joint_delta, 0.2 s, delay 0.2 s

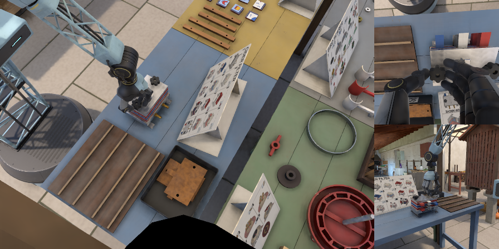R joints -12 39 5 106 -6 35 -59, 683 177 141, 0 0 -100, 19 98 0, 33, tips 0 -28 175, 30 24 176, 0 29 177, -30 23 176. Torso joints 580. Base. Camera 1105 -264 1222, -16 38 -91, 89 45 3

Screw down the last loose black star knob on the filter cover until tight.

R403500376500636500898484t500519494i500493499m500485496r500493499 B500500500
